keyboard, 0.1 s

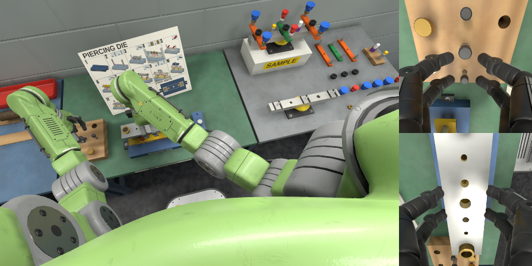R -196 687 319, 0 100 0, 23 0 -97, 52, tips 19 -34 146, 18 34 146, -18 34 146, -18 -34 146. L -500 727 298, 0 100 0, -23 0 97, 31, tips 18 24 147, 18 -24 147, -18 -24 147, -18 24 146. Base. Head -13 67. Camera 832, 0 92 39, 100 0 0

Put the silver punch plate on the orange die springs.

R> f7 x15
